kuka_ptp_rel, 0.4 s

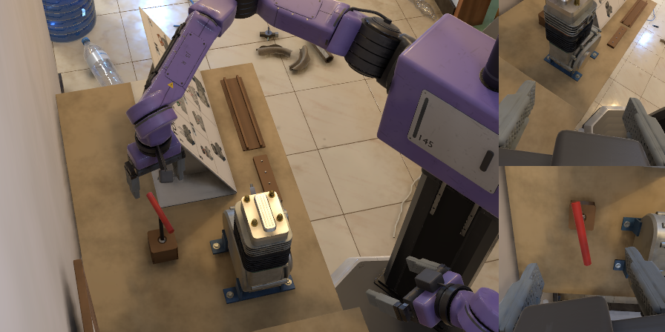R joints 124 75 49 96 68 96 -82, 487 -446 274, 0 0 -100, -95 32 0, 88. L joints 107 65 70 124 -27 -53 -47, 395 63 365, -10 -80 -59, -99 13 0, 94. Torso joints 822. Base. Camera 1100 268 1592, -47 -37 -80, -66 75 5

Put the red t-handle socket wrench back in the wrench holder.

R: PTP_REL {A1 2.60, A2 0.08, A3 1.08, A4 -0.19, A5 -1.22, A6 4.64, A7 -2.31}
R: GRIP(93.8)
L: PTP_REL {A1 -0.01, A2 -0.05, A3 0.00, A4 -0.05, A5 0.01, A6 0.01, A7 0.00}
